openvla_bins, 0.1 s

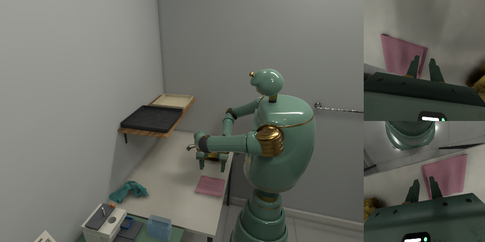R 267 315 1470, -4 96 26, -31 24 -92, 26. L 135 305 1507, 7 96 25, 31 -26 91, 27. Base. Camera 1010, -3 -90 -43

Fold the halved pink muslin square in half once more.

127 133 125 132 128 127 45 128 132 126 133 128 128 45 128 128 128
